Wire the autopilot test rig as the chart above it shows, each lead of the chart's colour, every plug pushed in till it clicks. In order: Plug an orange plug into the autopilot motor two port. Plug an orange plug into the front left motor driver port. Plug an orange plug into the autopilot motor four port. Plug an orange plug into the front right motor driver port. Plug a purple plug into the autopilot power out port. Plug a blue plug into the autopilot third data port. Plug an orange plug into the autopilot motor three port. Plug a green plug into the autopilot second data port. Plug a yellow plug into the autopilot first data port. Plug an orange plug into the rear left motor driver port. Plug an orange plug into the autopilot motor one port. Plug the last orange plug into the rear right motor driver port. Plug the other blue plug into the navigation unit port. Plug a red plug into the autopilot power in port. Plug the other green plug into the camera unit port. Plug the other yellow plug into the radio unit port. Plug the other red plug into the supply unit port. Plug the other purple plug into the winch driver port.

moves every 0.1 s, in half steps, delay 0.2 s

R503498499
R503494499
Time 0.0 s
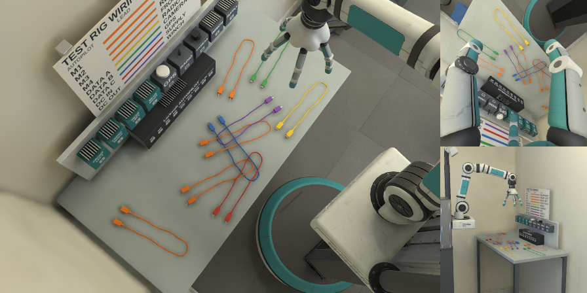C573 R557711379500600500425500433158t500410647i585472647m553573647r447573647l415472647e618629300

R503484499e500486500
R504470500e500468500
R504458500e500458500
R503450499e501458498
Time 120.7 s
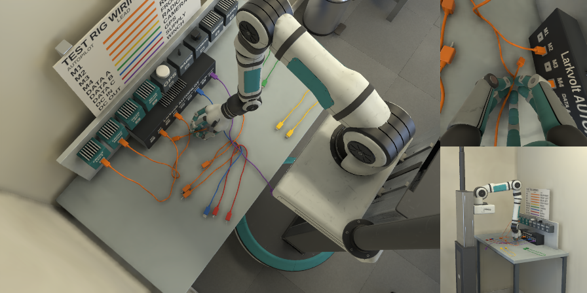C573 R485810359428566478491523597015t500485646i514495646m509513646r491513646l485495646e529667374

Rt500506497i490503494m494492495r505492495l509503495
Rt500514491i480506486m488483487r511484487l519506487
Rt500512493i483506489m490486490r510486490l516505490
R504500500t500509495i487505491m492489492r508489492l513505492
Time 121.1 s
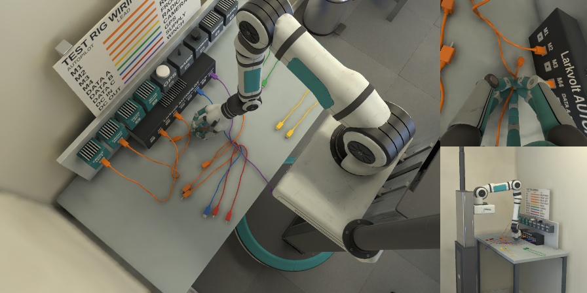C573 R485810359428566478491523597006t500488645i509497644m506509644r494509644l489496644e529667374

Rt500506497i490504494m494492494r505493495l508504495
R504500502r505493495
R504500502i491504495m494493495r505493496
Rt500505497i492503495m495493495r504494496l507503496
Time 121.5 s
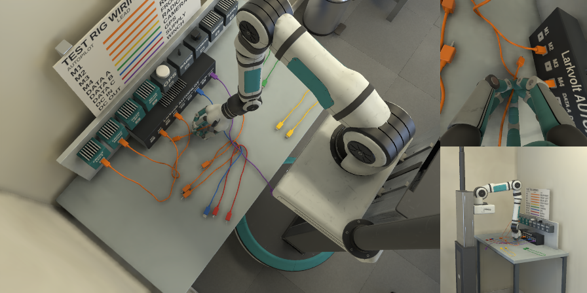C573 R485810359428566478491523597003t500490644i508497644m506508644r495508643l491496643e529667375

Rm495494496r504495497
Rt500504498i493503496m496494496r504495497l506503497
Ri494503496m496495496r503496497l505503497
Rt500503498i495502497m497495497r503496497l505502497
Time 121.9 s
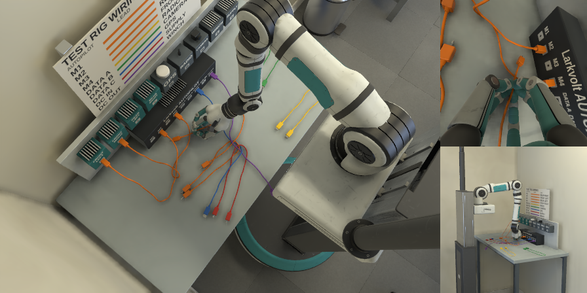C573 R485810359428566478491523597004t500489645i508497644m506508644r494508644l490496644e529667375

Rt500505497i493503496m496494496l506503496
R504488500t500506497i492503495m495493495r505494496l508503496
R504478500t500498502i503499502m502502502r498503503l497499503
R504482500t500499501i501500501m501501501r499501501l498500501
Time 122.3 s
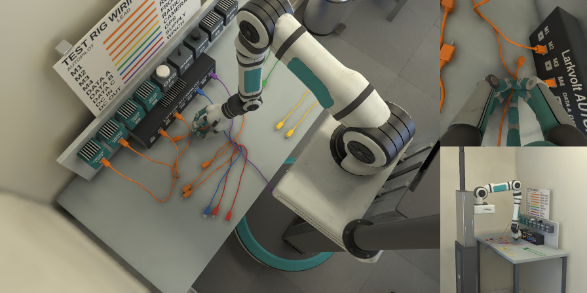C573 R485809359428566478491523597005t500489645i509497644m506509644r494508644l490496644e530666375

Rt500498501i504499502m502502502r498502502l497499502
Ri502500501m500500501r500501501l499500501
Rl500500501
R503498499
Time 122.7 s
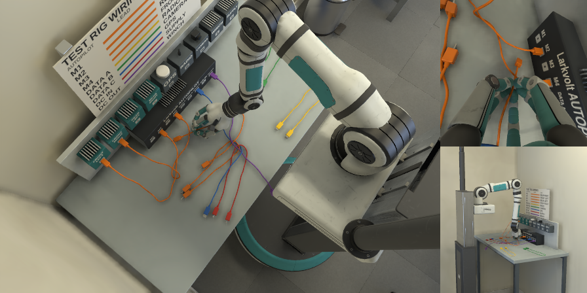C573 R486807359428566478491523597011t500487646i512496646m508511647r492511646l487496646e530664375

R504490500
R508482502500498500500
R513484502500496500500
R515488501500494500500
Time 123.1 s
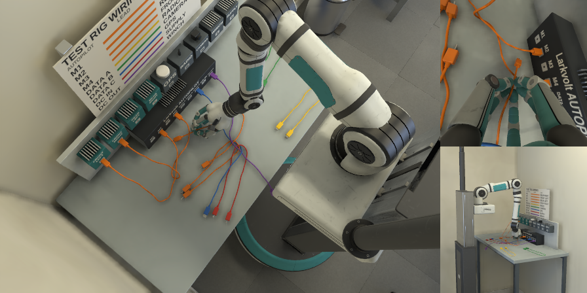C573 R486806359428566477491523597011t500487646i513496647m508511647r492511647l487496647e531663375

R522490500500490500500
R531492500500488500500
R539492497499484502500
R542494496499482502500
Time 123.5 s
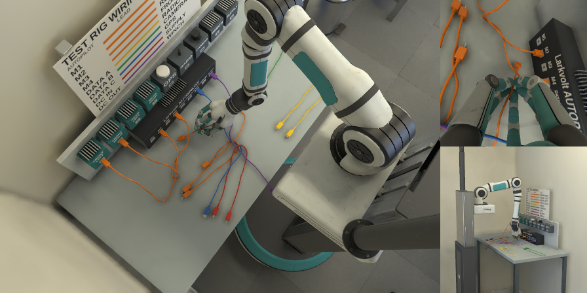C573 R491804359430566473484523596011t500487646i513496647m508511647r492511647l487496647e534661377

R538498496500484500500
R532500494500484500500
R530508493500484500500
R529514492500486500500
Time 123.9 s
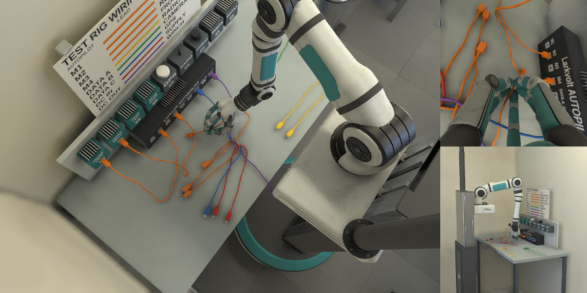C573 R499803358433565464472523593011t500487646i513496647m508511647r492511647l487496647e540660382

R523518494500490500500
R519522494500492500500
R517520493r500499499
R514516494500498500500
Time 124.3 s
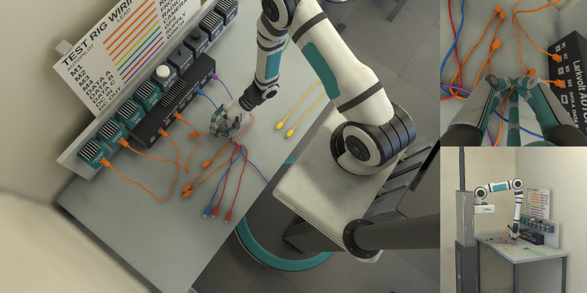C573 R504808357437565458464523590011t500487646i513496647m508511647r492511647l487496647e542665385

R511516496r500498499
R506516496
R504510496
R504502497
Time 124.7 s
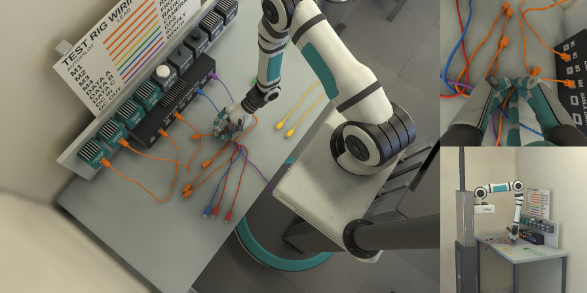C573 R506812356437565458463523590010t500487646i513496647m508511647r493511647l488496647e543669386

hold
hold
hold
R494496499500510500500
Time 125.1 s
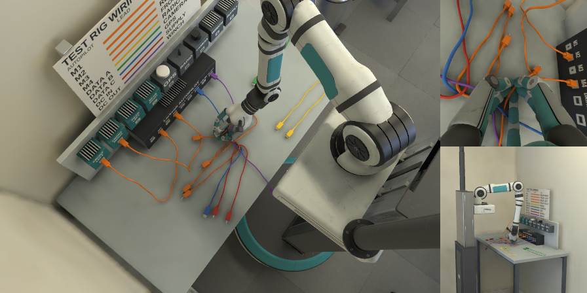C573 R506812356437565458463523590010t500487646i513496647m508511647r493511646l488496647e543669387

R487494498500520500500r499498500
R485492495500524500500
R484494496500524500500
R484494496500524500500l500501499
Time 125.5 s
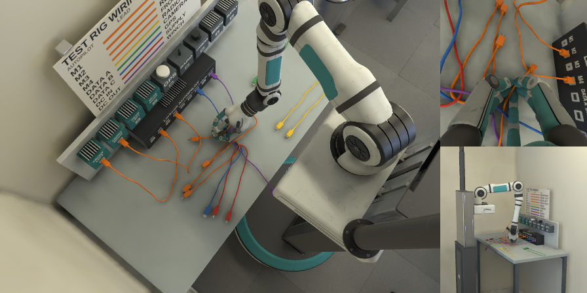C573 R503811355433566466475523594010t500487646i513496647m508511647r492510647l487496647e540669385

R484494496500524500500
R484494496500524500500
R484496496500524500500r500499499l501501499
R482496496500524500500r501500499
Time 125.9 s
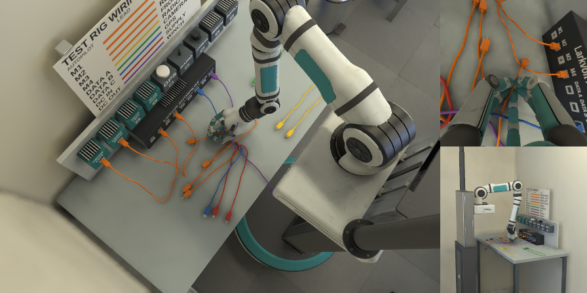C573 R499810355428566478492524597010t500487646i513496647m508511647r492510647l487496646e535668380

R484496496502522501500
R490498497502514501500l501501500
hold
hold
